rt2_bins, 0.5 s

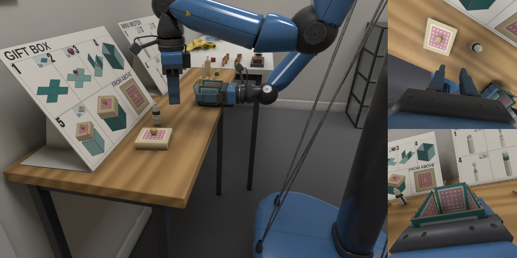R 473 -39 36, 100 2 -4, 2 -100 0, 80. L 493 203 108, 0 -1 -100, 31 -95 0, 36. Base. Camera 276 847 354, 22 -86 -45, -97 -24 -2

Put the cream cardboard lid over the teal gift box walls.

0 128 128 128 128 128 128 40 145 164 115 127 127 143 158 128 128 128
